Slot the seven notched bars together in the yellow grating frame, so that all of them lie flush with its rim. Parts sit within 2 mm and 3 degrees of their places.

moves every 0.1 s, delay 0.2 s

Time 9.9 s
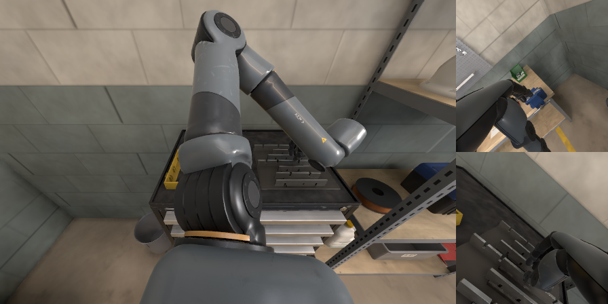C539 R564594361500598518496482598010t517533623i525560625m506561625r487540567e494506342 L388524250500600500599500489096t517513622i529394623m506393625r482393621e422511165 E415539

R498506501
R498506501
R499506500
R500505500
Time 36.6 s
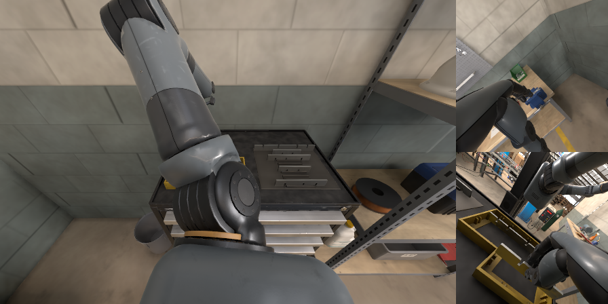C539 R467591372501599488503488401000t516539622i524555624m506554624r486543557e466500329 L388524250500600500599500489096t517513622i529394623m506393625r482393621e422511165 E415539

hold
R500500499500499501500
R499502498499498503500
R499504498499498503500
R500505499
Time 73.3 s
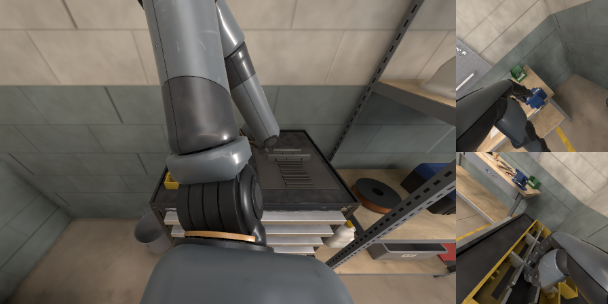C539 R495601349493600499401492493003t516536624i524557625m506556625r487542557e483486320 L388524250500600500599500489096t517513622i529394623m506393625r482393621e422511165 E415539

R500495500t500499500m500501500e493501498
R500489500e484503496
R506482502500497500500e484503496
R513476505500492501500i500499500m500501500r500499504
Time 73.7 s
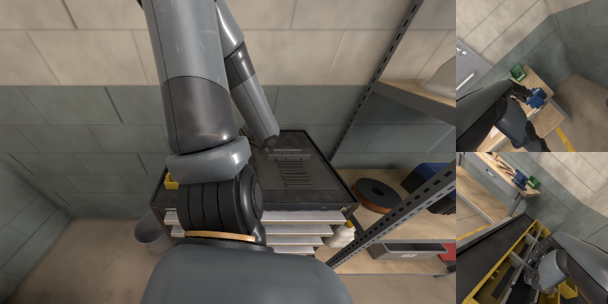C539 R495600349492600499401492493009t516534623i525561624m506558624r487542557e482486319 L388524250500600500599500489096t517513622i529394623m506393625r482393621e422511165 E415539

R526477512500484502500r500499505e502507512
R540483518500476502500m500501500r500499506e506518528
R553490524499468502500r500500505e519524539
R560497528498463502500m500501500r500500504
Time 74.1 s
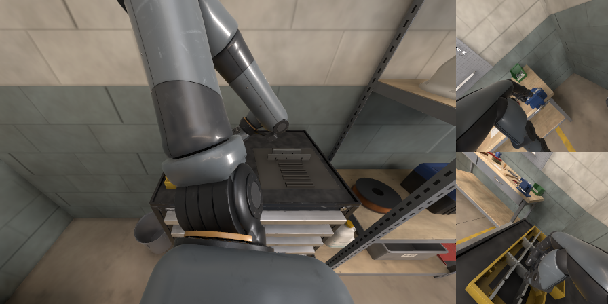C539 R500591351491600499402491480009t516534623i525560624m506559624r487541561e478487320 L388524250500600500599500489096t517513622i529394623m506393625r482393621e422511165 E415539

R566501530498459502500
R570502531499457501500
R569502531498457501500e527543532
R565504529498458501500
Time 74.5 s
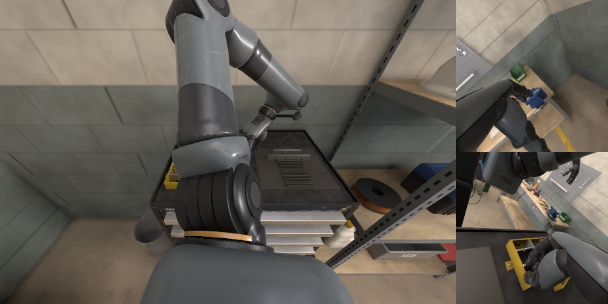C539 R525589362490599492426488434010t516534623i525560624m506560624r487540566e490499336 L388524250500600500599500489096t517513622i529394623m506393625r482393621e422511165 E415539

R559507527498462500500
R551510524499467500500
R540511518499475500500
R528511512499482499500
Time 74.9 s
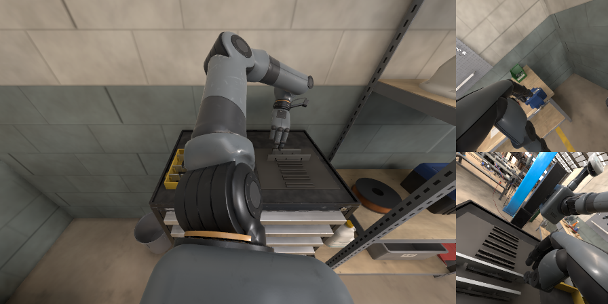C539 R553590374495599485477484404010t516534623i525560624m506560624r487540566e501516347 L388524250500600500599500489096t517513622i529394623m506393625r482393621e422511165 E415539

R515509506500490499500
R505507502
R500504500
R500502500
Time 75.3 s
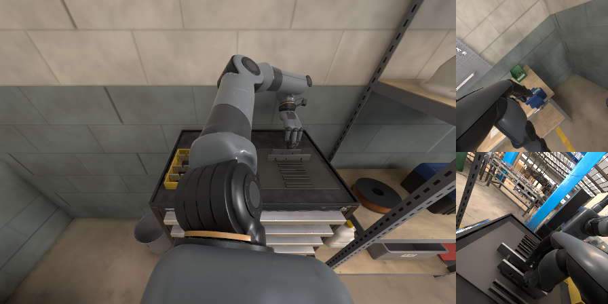C539 R566594379499598482504482402010t516534623i525560624m506560624r487540566e507525350 L388524250500600500599500489096t517513622i529394623m506393625r482393621e422511165 E415539

hold
hold
hold
R500502500500499500500
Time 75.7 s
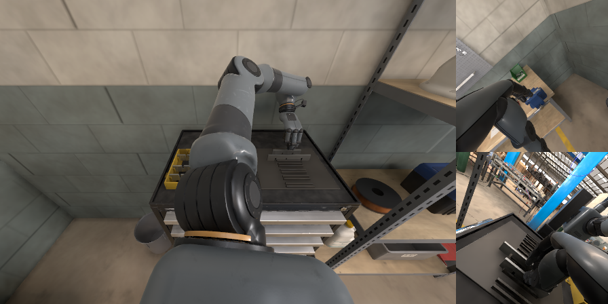C539 R566595379500598483504483402010t516534623i525560624m506560624r487540566e507525350 L388524250500600500599500489096t517513622i529394623m506393625r482393621e422511165 E415539

R499504500
R499505500
R500506500
R501506500
